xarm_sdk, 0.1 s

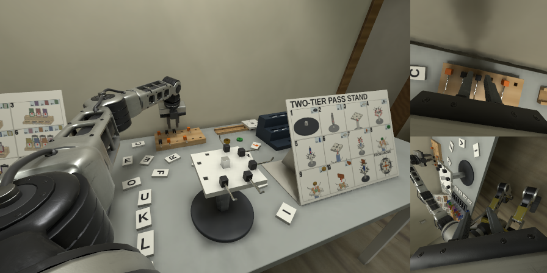R 304 -108 1012, -17 68 -71, 18 -68 -71, 36. L 458 694 827, 14 32 -94, 91 -41 0, 26. Base. Head 48 29. Camera 101 68 1156, 58 65 -49, 74 -67 0
right.set_servo_cartesian([303.9, -107.6, 1011.7, -135.0, -0.2, 14.4])
right.set_gripper_position(277)
left.set_servo_cartesian([458.3, 694.3, 827.2, -180.0, -20.2, 66.1])
left.set_gripper_position(199)
base.move(0.0, 0.0, 0.0)
head.move(48.1, 29.1)

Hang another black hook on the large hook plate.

right.set_servo_cartesian([303.9, -107.7, 1011.8, -135.0, -0.2, 14.4])
left.set_servo_cartesian([459.1, 693.7, 822.2, -179.9, -20.2, 66.0])
left.set_gripper_position(202)
base.move(0.2, 0.0, 0.0)
